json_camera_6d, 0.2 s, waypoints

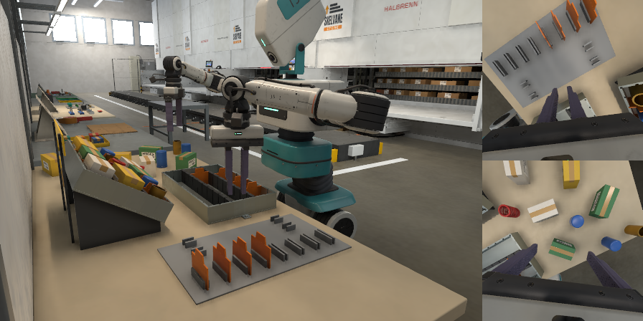R -285 -149 1445, -1 97 25, 9 -25 96, 128. L -12 75 878, -1 97 26, -99 3 -16, 24. Base. Camera 1259, 1 -97 -25
{"right": {"position": [-0.285, -0.149, 1.445], "rotation": [-0.996, -0.031, 0.088, 0.093, -0.251, 0.963], "gripper": 0.128}, "left": {"position": [-0.012, 0.075, 0.878], "rotation": [0.159, 0.256, -0.954, -0.987, 0.033, -0.155], "gripper": 0.024}, "base": [0.000, 0.000, 0.000]}

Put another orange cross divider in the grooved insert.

{"right": {"position": [-0.284, -0.149, 1.445], "rotation": [-0.996, -0.031, 0.088, 0.093, -0.252, 0.963], "gripper": 0.128}, "left": {"position": [0.008, 0.087, 0.830], "rotation": [0.319, 0.241, -0.917, -0.948, 0.068, -0.312], "gripper": 0.024}, "base": [0.000, 0.000, 0.000]}
